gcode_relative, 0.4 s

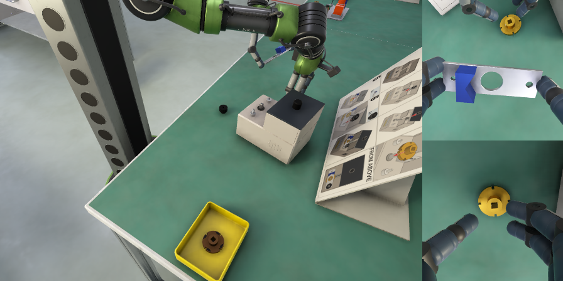R 584 -57 61, 0 0 -100, -47 -88 0, 28, tips 0 -23 146, 12 22 146, -12 22 147. L 495 33 132, 54 -24 -80, -71 -64 -28, 90, tips 0 53 146, 12 -54 147, -12 -54 147. Base. Camera 479 -710 522, -16 65 -74, 97 24 0

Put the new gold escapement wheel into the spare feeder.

T1 G91 G1 X0.0 Y-0.6 Z-28.9 A0.0 B0.0 C0.0 S27.7
T2 G91 G1 X0.0 Y0.0 Z0.0 A0.0 B0.0 C0.0 S74.7
